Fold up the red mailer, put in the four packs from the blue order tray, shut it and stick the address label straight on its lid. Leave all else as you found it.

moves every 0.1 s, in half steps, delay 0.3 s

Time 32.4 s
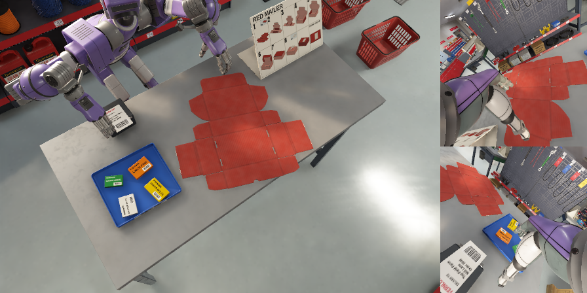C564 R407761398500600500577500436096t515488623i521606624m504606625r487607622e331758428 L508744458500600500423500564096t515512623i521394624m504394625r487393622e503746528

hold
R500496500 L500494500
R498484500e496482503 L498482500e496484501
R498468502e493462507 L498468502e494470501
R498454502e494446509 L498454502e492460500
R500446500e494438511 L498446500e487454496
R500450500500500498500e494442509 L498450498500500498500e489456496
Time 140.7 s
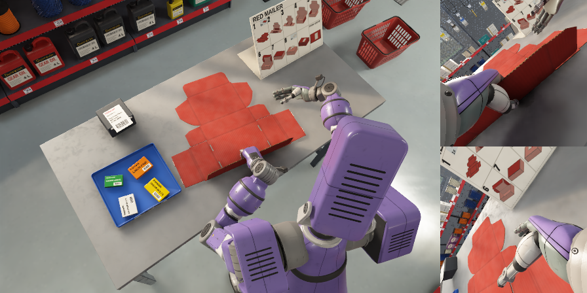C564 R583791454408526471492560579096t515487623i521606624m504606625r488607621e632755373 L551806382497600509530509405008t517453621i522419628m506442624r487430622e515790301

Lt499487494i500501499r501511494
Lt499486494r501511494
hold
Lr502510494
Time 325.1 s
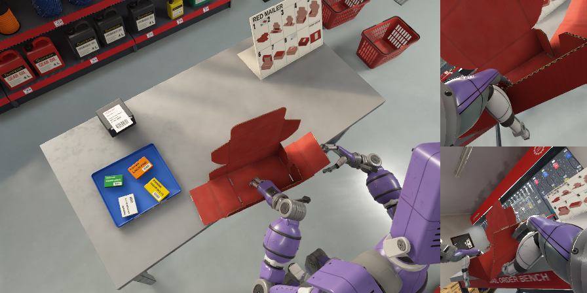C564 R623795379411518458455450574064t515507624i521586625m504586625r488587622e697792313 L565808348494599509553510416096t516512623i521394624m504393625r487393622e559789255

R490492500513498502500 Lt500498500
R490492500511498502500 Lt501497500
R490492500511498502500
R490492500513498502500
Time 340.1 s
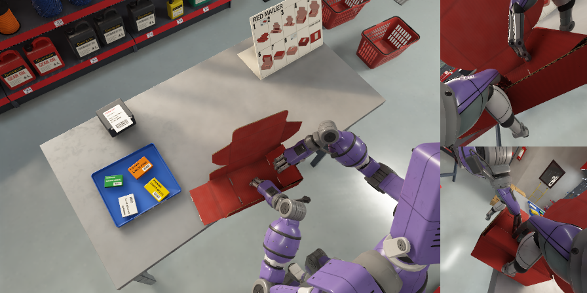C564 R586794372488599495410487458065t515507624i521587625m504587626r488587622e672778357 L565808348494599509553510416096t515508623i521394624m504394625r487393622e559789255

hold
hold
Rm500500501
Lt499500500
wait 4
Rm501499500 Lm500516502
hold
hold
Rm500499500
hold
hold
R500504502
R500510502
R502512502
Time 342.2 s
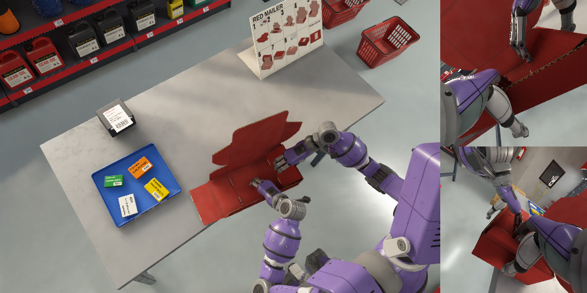C564 R587796372488599495410487458065t515507624i521587625m504587625r488587622e672779356 L565808348494599509553510416096t515508623i521394624m504394625r487393622e559789255

R503514504
R502512502 Lt501500500
R502508502 Lm501517503
Ri500499500
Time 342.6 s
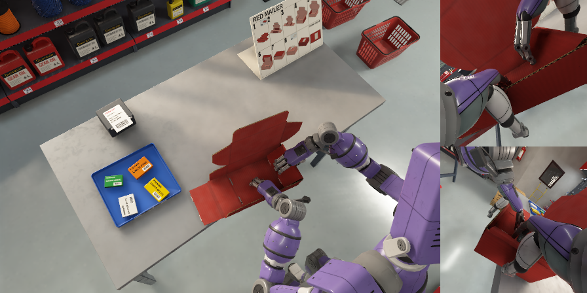C564 R588798372487599494410486458064t515507624i521587625m504587625r488587622e674779355 L565808348494599509553510416096t515508623i521394624m504393625r487393622e559789255

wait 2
Ri500499501 Lt499500500
hold
R500504502t500504500i500499500r500497500
R505510503t500505500i500502500r500495500
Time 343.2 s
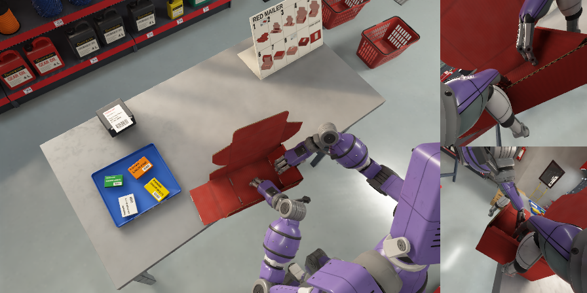C564 R588799373487599494410486458064t515507624i521587625m504586625r488587622e674780355 L565808348494599509553510416096t516508623i521394624m504393625r487393622e559789255

R511518506t500505500
R514520507t500504500m499500500r500499500 Lm500517502
R514518507t500504500i500501500m499500500r500501500
Rt500504500i500502500m501500500
R502504502t500504500m501500500 Lm500517503
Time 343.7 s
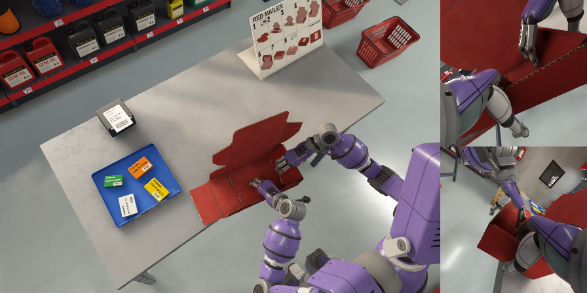C564 R589801373487599494410486458061t515511624i521588626m504586625r487584622e675780355 L565808348494599509553510416096t516509623i521394624m504393625r487393622e559789255

Rt500503500
Rt500503500i500502500
Rt500503500
hold
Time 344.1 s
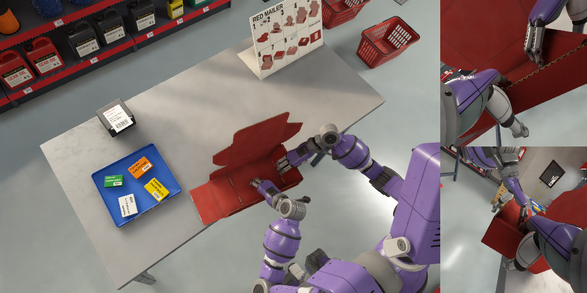C564 R591803374487599494410486458057t515516624i521590626m504587625r487585622e677780354 L565808348494599509553510416096t515509623i521394624m504394625r487393622e559789255

Rt500502500i500502500
Rt500502500
Lm500517502
Rt499502500i500502499
Rt499502500
Rt500502500
Rt500502500i500501500
Rt500502500
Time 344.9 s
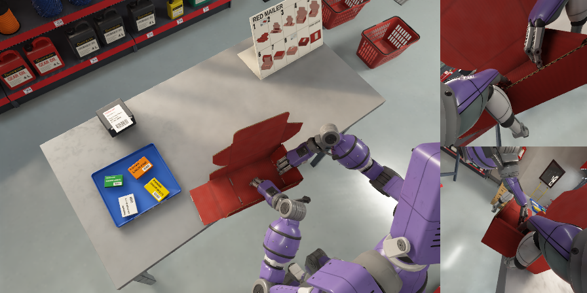C564 R591803374487599494410486458054t515521624i521594625m504587625r487585622e677780354 L565808348494599509553510416096t515509623i521394624m504394625r487393622e559789255

Rt500502500
Rt500502500
Rt500502500
Rt500502500
Rt500502500
hold
Rt500502500 Lm500516502
Lt500499500
Rt500502500
hold
Rt500502500
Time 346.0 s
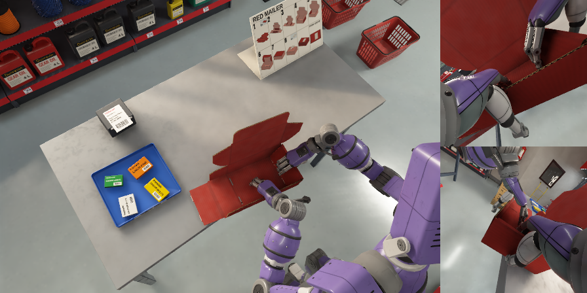C564 R591803374487599494410486458048t515528624i521596625m504587625r487585622e677780354 L565808348494599509553510416096t515509623i521394624m504394625r487393622e559789255

hold
Rt499502500
hold
Rt500502500
Rt500501500
Rt500501500
hold
Rt500501500
hold
Rt500500499i500497500
Rt501510496i500490501m500496500r500498500 Lm500516503
Rt502520492i499485501m500492499r500497500
Rt503523491i499485501m500491499r500496500
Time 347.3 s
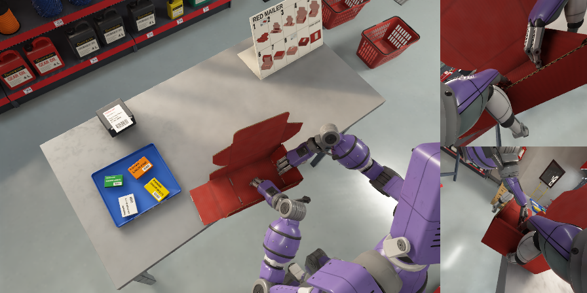C564 R591803374487599494410486458044t515532624i521596625m504587625r487585622e677780354 L565808348494599509553510416096t516508623i521394624m504394625r487393622e559789255

Ri500489500m500491499r500495499 Lt500501501
Rt502520492i500492499m500493499r500496499 Lt500504501
Rt502521491i500492498m500493499r500496500
Rt502522491m500493499r500496500 Lt500503500
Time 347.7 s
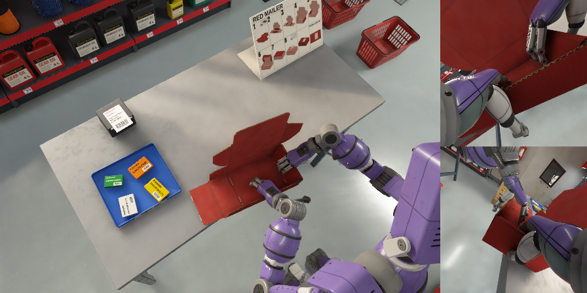C564 R592803374488599494410487458026t516539622i520581626m504581625r487582622e677780354 L565808348494599509553510416096t516508623i521394624m503394625r487393622e559789255

Ri500493499r500496500 Lm502516502
hold
Rt502522490r500498500
Rr500499500
